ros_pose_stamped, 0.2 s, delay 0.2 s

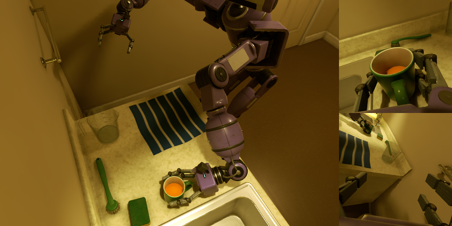R 690 -153 203, 54 77 -35, 83 -40 39, 128. L 715 550 56, 93 -20 -31, -21 -98 0, 76. Camera 857 833 932, -26 -56 -79, -91 42 0
right_pose: {position: {x: 0.6905, y: -0.1533, z: 0.2031}, orientation: {x: -0.631, y: -0.527, z: -0.549, w: 0.150}}
right_gripper: {position: 0.1279}
left_pose: {position: {x: 0.7148, y: 0.5505, z: 0.0556}, orientation: {x: 0.803, y: -0.086, z: 0.586, w: 0.064}}
left_gripper: {position: 0.0761}

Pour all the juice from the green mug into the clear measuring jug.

right_pose: {position: {x: 0.6906, y: -0.1533, z: 0.2030}, orientation: {x: -0.631, y: -0.527, z: -0.549, w: 0.150}}
left_pose: {position: {x: 0.7148, y: 0.5504, z: 0.0621}, orientation: {x: 0.803, y: -0.087, z: 0.587, w: 0.063}}
left_gripper: {position: 0.0664}
